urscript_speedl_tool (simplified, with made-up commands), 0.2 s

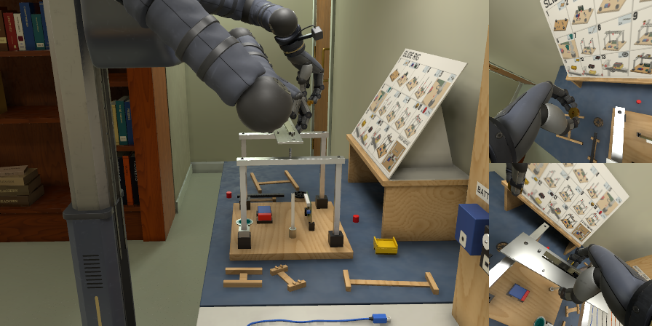R 90 266 1104, -1 100 -2, 100 1 2, 49, tips 15 14 124, 23 78 125, 6 78 125, -10 43 56, -22 42 51. L 174 235 1308, -7 99 -9, -75 -11 -65, 17, tips 15 -29 124, 24 -61 125, 6 -62 125, -10 -43 56, -22 -42 51. Base. Camera 1362, -1 30 95, 100 2 0

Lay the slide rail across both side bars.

right: speedl(in_tool([0.023, -0.013, 0.011, 0.03, -0.03, 0.08]), a=5)
right: rq_move(162)
right: set_thumb([0.000, 0.000, 0.000])
right: set_index([0.000, 0.000, 0.000])
right: set_middle([0.000, 0.000, 0.000])
right: set_ring([0.000, 0.000, 0.000])
right: set_little([0.000, 0.000, 0.000])
left: speedl(in_tool([0.000, 0.001, -0.002, 0.00, 0.00, 0.00]), a=5)
left: rq_move(248)
left: set_thumb([0.000, 0.000, 0.000])
left: set_index([0.000, 0.000, 0.000])
left: set_middle([0.000, 0.000, 0.000])
left: set_ring([0.000, 0.000, 0.000])
left: set_little([0.000, 0.000, 0.000])
set_base([0.000, 0.000, 0.00])
